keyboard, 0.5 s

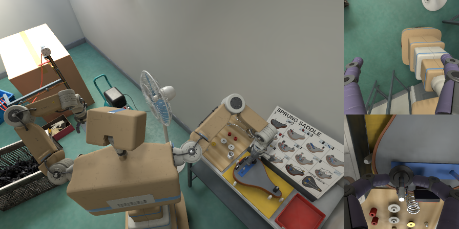R 392 1119 545, 0 100 0, -76 0 -65, 33, tips 0 -26 130, 0 24 131. L -527 939 682, 0 100 0, 99 0 13, 126, tips 0 75 146, 0 -74 147. Base. Camera 1203, -5 77 63, 100 7 0

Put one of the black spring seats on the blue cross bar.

R> d1 f15 x14
